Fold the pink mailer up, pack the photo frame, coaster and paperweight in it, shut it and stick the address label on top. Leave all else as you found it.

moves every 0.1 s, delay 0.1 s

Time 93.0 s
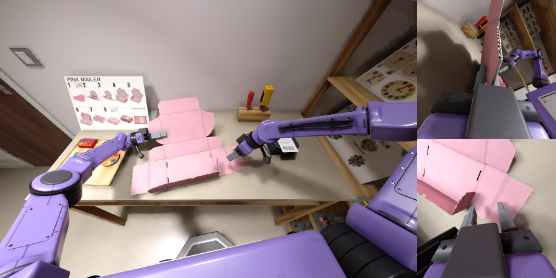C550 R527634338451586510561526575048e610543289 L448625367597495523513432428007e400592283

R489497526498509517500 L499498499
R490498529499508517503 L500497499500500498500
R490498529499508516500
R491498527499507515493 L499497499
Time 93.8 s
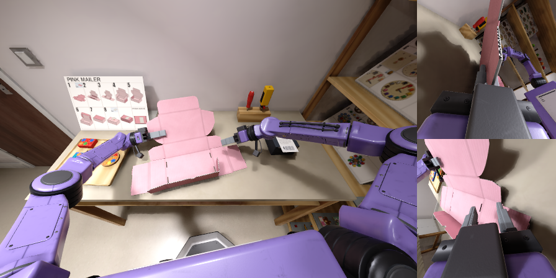C550 R520633358424563518559553561045e614564293 L448624367597493521511433427007e401593283

R495498511
R497499505 L500499499499500499500
hold
hold
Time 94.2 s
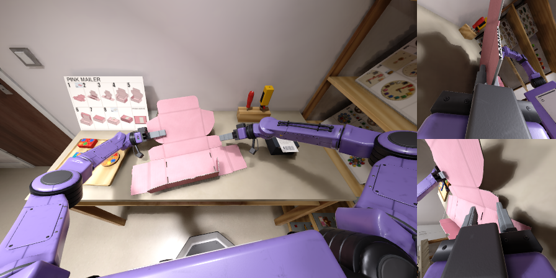C550 R519632362421557521557557559045e614567294 L447623367597493522511432427007e401592283

hold
R499504501501499502500
R499508504503497505500
R499511506504495507500
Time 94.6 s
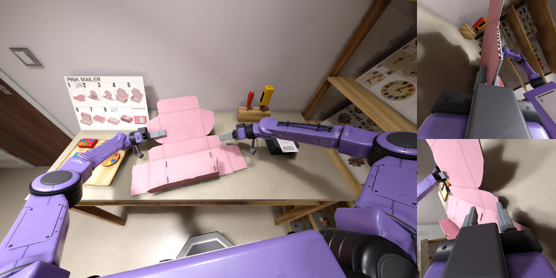C550 R519633362419555520555558561045e614569295 L448623367597493522511432428007e401592283

R499511508504494508500
R497511509504493509500
R494510509505494510500
R488510508504496507500
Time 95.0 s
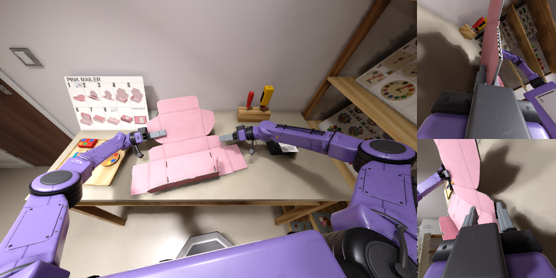C550 R518638365412545516543560568045e612579297 L447623367597493522511432428007e401592283

R483510506
R479508502
R479505498
R487499493
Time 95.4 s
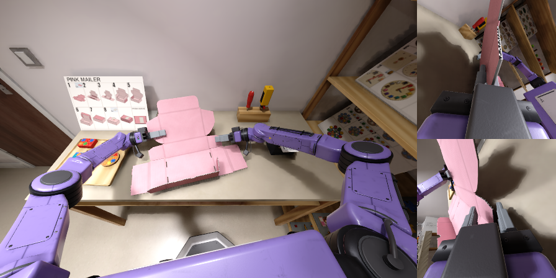C550 R511641367411542515540559570045e607583300 L448623367597493522511432428007e401592283

R496493489
R503488485
R504485484
R503485485 L500499500500499499500
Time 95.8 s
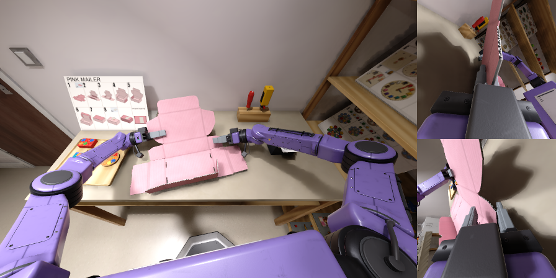C550 R510637362411542516540559570045e610580298 L448623366597493521511432427007e401592283

R501487487
R498490488
R496492490
R496495493
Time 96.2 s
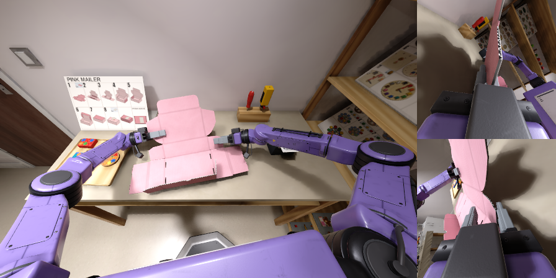C550 R510633358411542516541559569045e613577295 L447623366598493521511432428007e401592283

hold
hold
hold
hold
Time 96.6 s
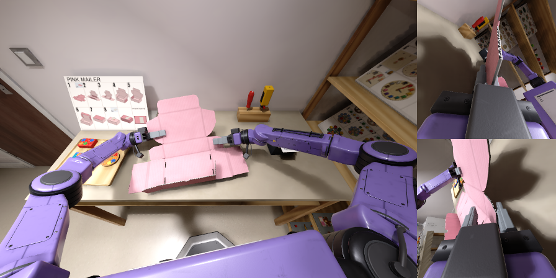C550 R510633357411542516540559570045e613577295 L448623366597492521511432428007e401592283

hold
hold
R499500499499501498500 L500501501500499500500
R497501498498503496500 L501503501500499501500
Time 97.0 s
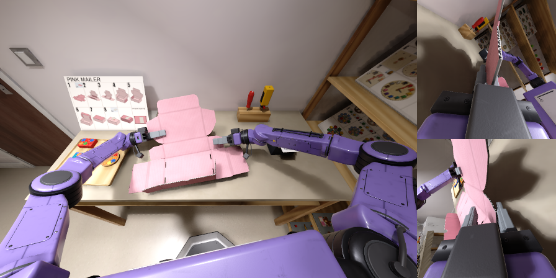C550 R510633357411543516541559569045e613577295 L448623367597492522511432428007e401592283

R495502497498505495500 L502504501500499502500
R494502496498506494500 L502505500500499503500
R493502495498506493500 L502506500500499503500
R494501495498506492500 L501507500500499503500
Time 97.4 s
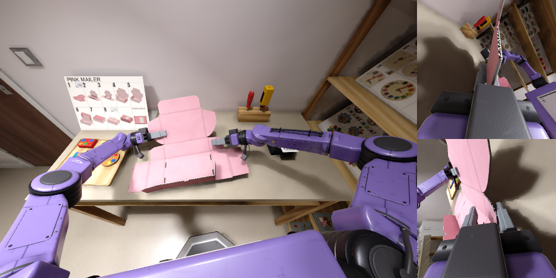C550 R507633356416550520550558565045e612571296 L448625367597495522513432428007e400592283

R493501494497506492500 L502507501499499503500
R495501494497507492500 L501507501499499503500
R495501495498506493500 L501506501
R497501496499505494500 L501505501500500502500
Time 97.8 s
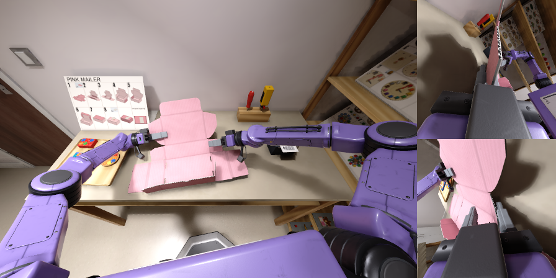C550 R505634354423558525560555558045e608561299 L449627367597499523516432428007e401592283

R498501498499503496500
L500501501500499501500
R500500500
hold
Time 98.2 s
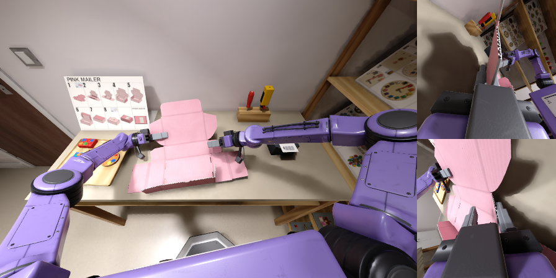C550 R505634353425561527564553556045e605556300 L449628367597500523517432429007e401592283

hold
hold
R501500501499501500489
R502501502499501500477
R503502503498502500500
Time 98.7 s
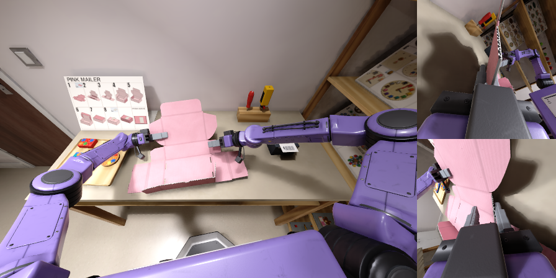C550 R505634354426561527564554555022e605556300 L449628367597500523517432429007e401592283

R503502503498502500489
R503502503498502499500
R504502503499502499494
R504502502499502500488
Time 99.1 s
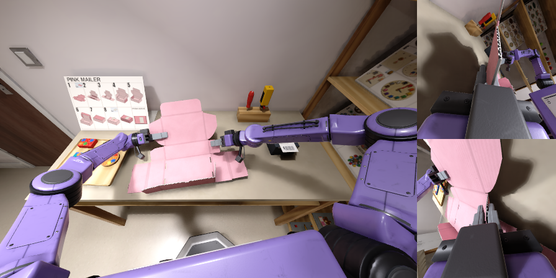C550 R506635355427563527566554552007e604555301 L449628367597500523517432429007e401592283

R503502502498502500500
R502502501499502500500
hold
R500500500
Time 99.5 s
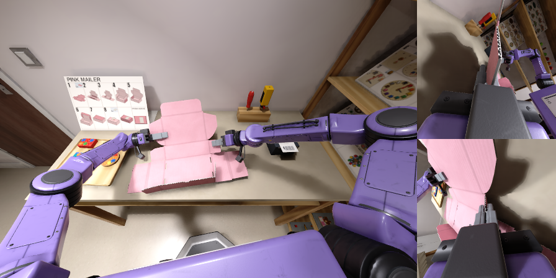C550 R507636355428563528567555550006e604555301 L449628367597500523517432429007e401592283

hold
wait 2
Re504505498
hold
Re507510498
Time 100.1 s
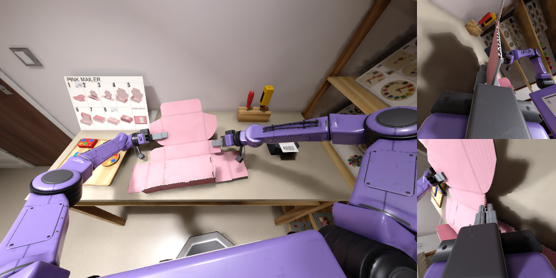C550 R507636355428563528567555550006e605556300 L449628367597500523517432429007e401592283

hold
Re507511497
hold
Re509515496
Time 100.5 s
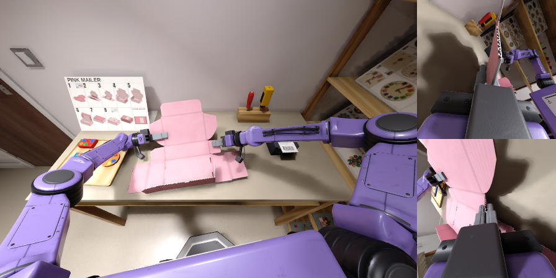C550 R507636355428563528567555550006e607560300 L449628367597500523517432429007e401592283

Re509517496
Re510521495
Re510523494
R500499500e510525493
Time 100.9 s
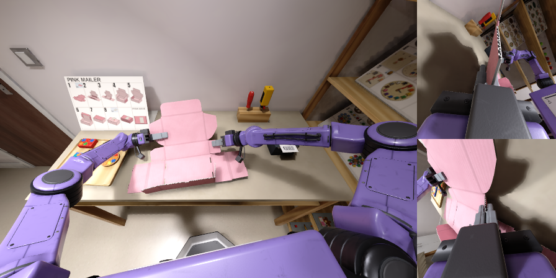C550 R507636355428563528567555550006e610567298 L449628367597500523517432429007e401592283

Re510525493
Re508527492 Le498500498
Re507527492
R501500500500501500500e505523493
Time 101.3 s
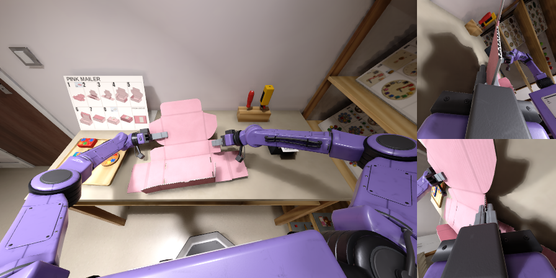C550 R507636355428563528567555550006e613576295 L449627367597500523517432429007e401592283

R500500500500503497500
R499500501501504494500
R498500501502506492500
R497500500502506491500
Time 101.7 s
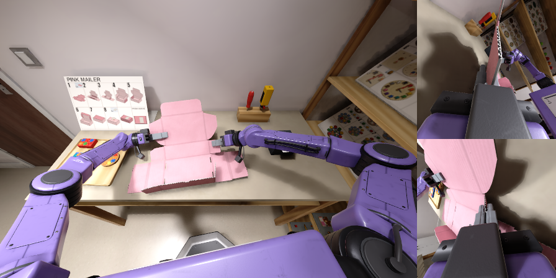C550 R507636356432566531571551548006e613578296 L449628367597500523517432429007e401592283

R497499500502507489500
R497500500502508488500 L500500500
R497501501503509487500
R497502501503509487500
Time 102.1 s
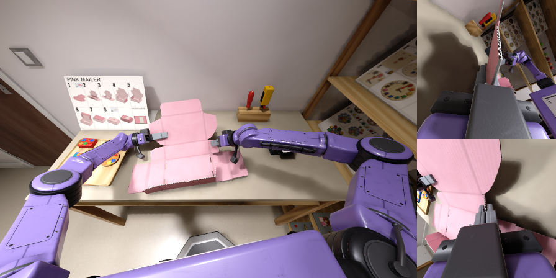C550 R505636356445574539582538543006e609576299 L449628367597500523517432429007e400592283

R497501501503509486500e481499515
R496501502503509486500
R495501502504510485500
R494501501504510485500
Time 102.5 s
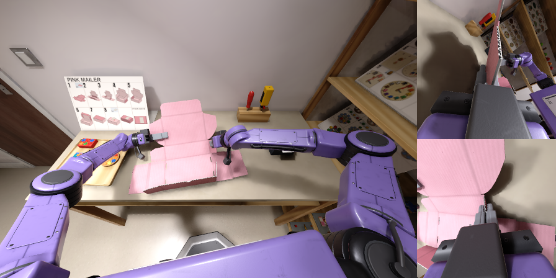C550 R504638357464580548592522534006e601576305 L449628367597500523517432429007e401592283

R494501499503511484500
R494500498503511484500 L500500500500501500500
R494501498503512483500
R494500499503512483500
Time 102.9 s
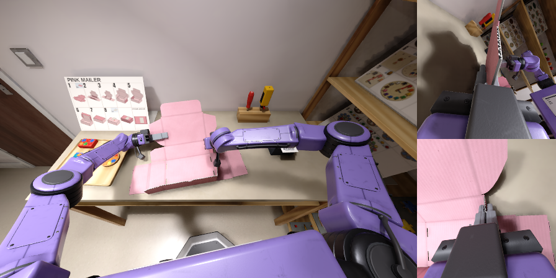C550 R501638357488583555598501520006e588572312 L449628367597500523517432428007e402593284

R494500499503512483500
R493499500503512483500e453494511
R494499500503512483500
R494500500503512484500
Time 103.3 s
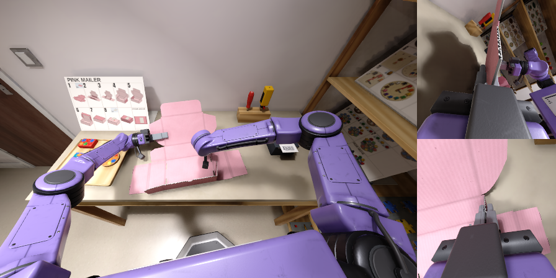C550 R499639357514580558598479504006e570570317 L449628367597500523517432428007e401593284

R494501500504511484500
R493502500503511484500
R493501501503511484500e452502496
R493501501503511485500 L500500499500501501500
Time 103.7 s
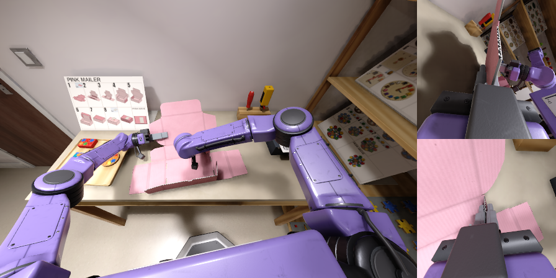C550 R497640358539573557591460489006e552568317 L449628367597500523517432428007e401593283

R493501500503511485500
R494500500503510486500
R495502500503509486500e461512489
R495503501503509487500
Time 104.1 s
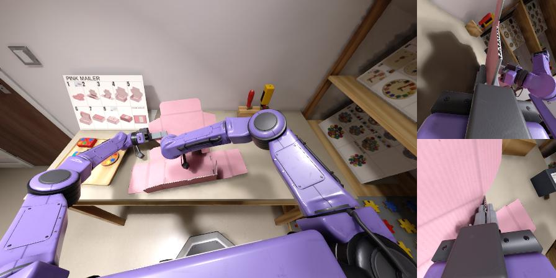C550 R495639358560561552579444475006e536570314 L449626367597500523517432428007e401591283

R496504501503509488500
R496504501503508489500
R495503501502507489500
R495502502502506490500
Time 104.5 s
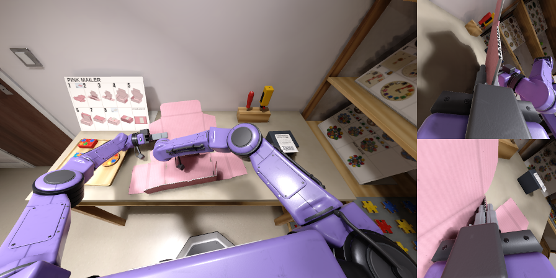C550 R493643359574549546566434464006e524578307 L449628367597500523517432428007e402593283

R496503501502505491500e478526481
R498502501502504493500
hold
R499500500500501498500
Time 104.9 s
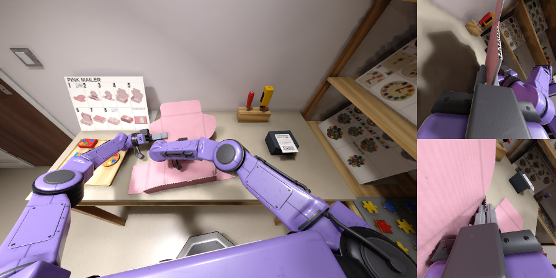C550 R493644359583539540555428458006e517587301 L449628367597500523517432428007e402593284

hold
hold
hold
hold
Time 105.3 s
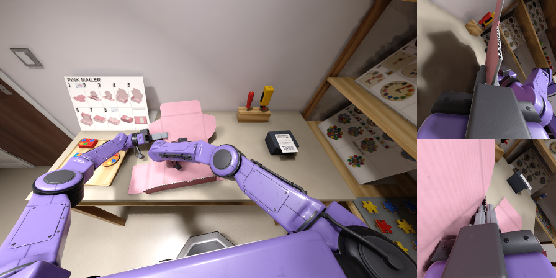C550 R492644359583538540554427458006e516587301 L449628367597500523517432428007e402593284

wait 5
R500499500500497503500
R501498499499495506500
R502497499498494508500
R502497498498494509500e524481519
R502497498498493510500
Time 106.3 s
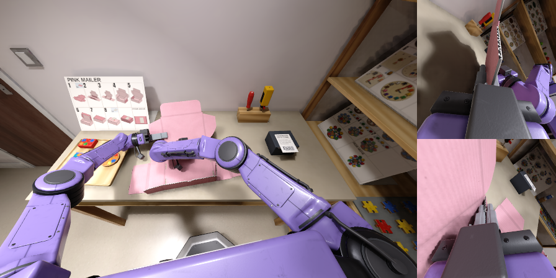C550 R493643359578544544561431461006e523580307 L449628367597500523517432428007e401593284

R502497498497492511500
R503496498497492511500
R503497498497492512500
R504497498497491513500
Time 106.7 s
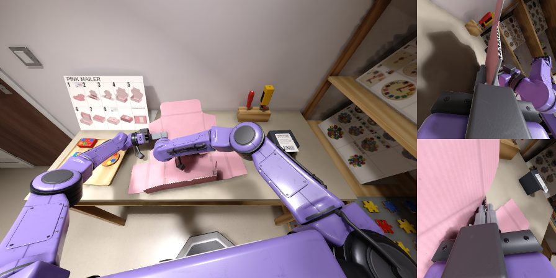C550 R494641358567555550573439470006e534573313 L449627367597500522517432428007e401592283

R504497498497490514500e540490513
R505496498497490514500
R505496498497490514500
R506496498497490514500
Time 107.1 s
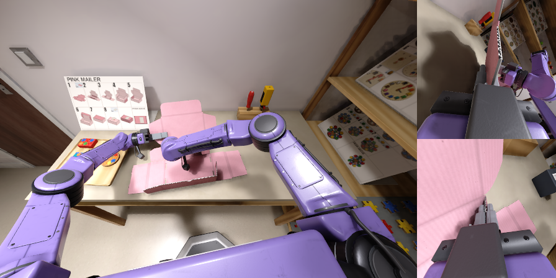C550 R495641357550567555586452482006e548570317 L449628367598500522517432428007e402593284

R506496499497490515514e546499504
R507497499497489515500
R507498500496489515504
R507498500496489515500
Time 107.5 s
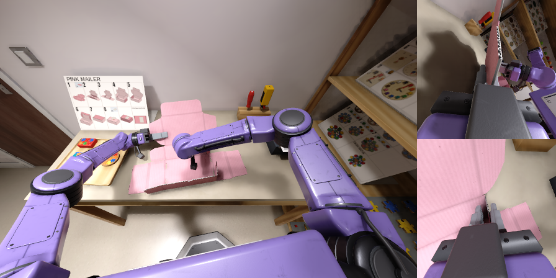C550 R497638357528576558595469496020e566569318 L449627367598500522516432428007e401591283

R507499501496489515514e547508494
R507500501497488516500
R508500501497489515522
R507495497498490513500 L501500500500499500500
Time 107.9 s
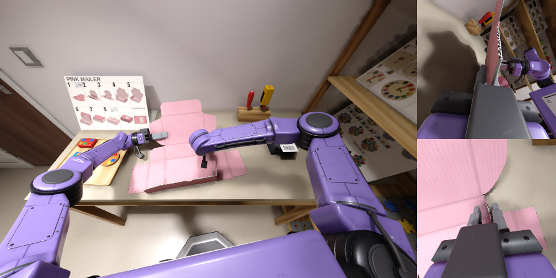C550 R500638357504582557599488511037e583573314 L449628367598500522517432428007e401592284

R505487492498493510504
R503477484
R500473478497498502506e511488495
R490480476492499499500
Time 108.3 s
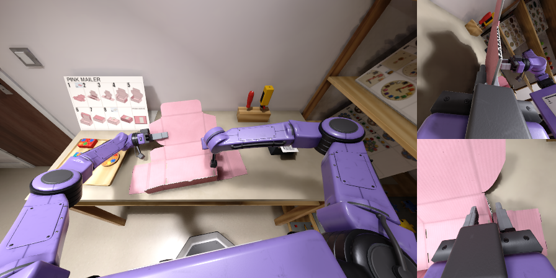C550 R502632353490583555598499519047e591570311 L449628367597501523517432428007e401592283

R479493477487500497507
R467502476484501496500e464494513
R460505474483501496506
R460505472483500497500
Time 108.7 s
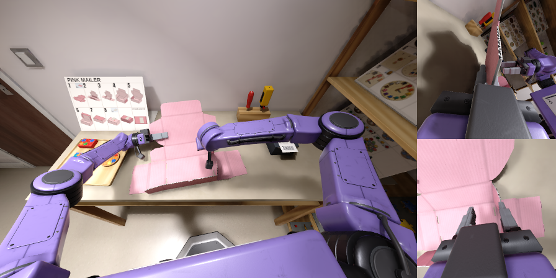C550 R493629344492591541598500519060e580567315 L449627367597501523517432429007e400592283

R464503474484500497509e460497508
R471506479487500498500
R477511484490500498508
R481518489492500499500
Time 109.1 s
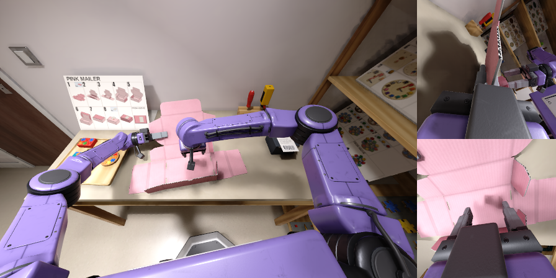C550 R481630335496597523598500519077e567567317 L449627367597500523517432428007e400591283

R483522491493500499507e481515502
R485526492494500499500
R487527492495500499506
R490527493496500500500
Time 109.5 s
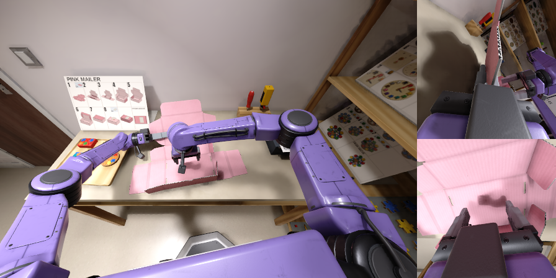C550 R474639332498599514598499519090e560572318 L449628367597500523517432428007e401592283

R493524494496500500500e493516499
R497516497
hold
hold
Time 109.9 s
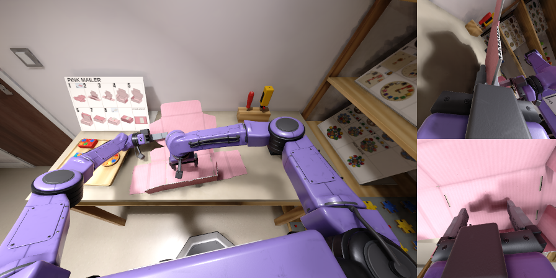C550 R472648330498599510598500519090e557578318 L449629367597500523517432428007e402593283

hold
R500500500
R500505500
R500511500
R500514500
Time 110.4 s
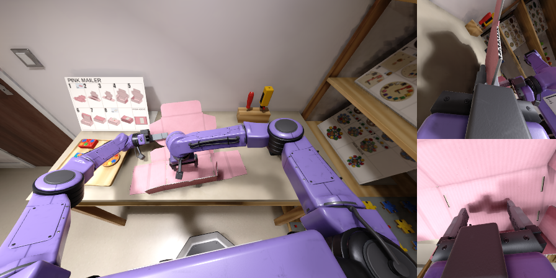C550 R472649330498599510598500519090e557579318 L449629367597500523517432428007e402593284

R500514500
R500511501
R500508501
R500507500
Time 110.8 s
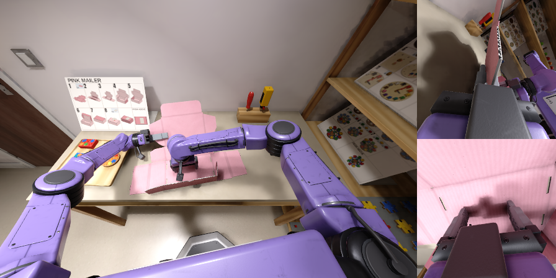C550 R472653331498599510598500519090e556580318 L449629367597500523517433428007e401593284

R500505500
hold
R500504500
hold
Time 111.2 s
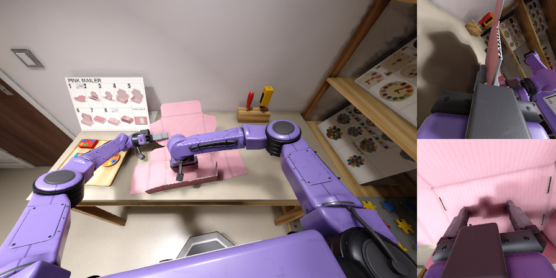C550 R472653331498599510598500519090e556580318 L449629367597500523517432428007e401593284

hold
L500499499502500500500
R500503500 L501498497504500501500
L501497496506500501500
L502496495507500501500
L502495494507501501500
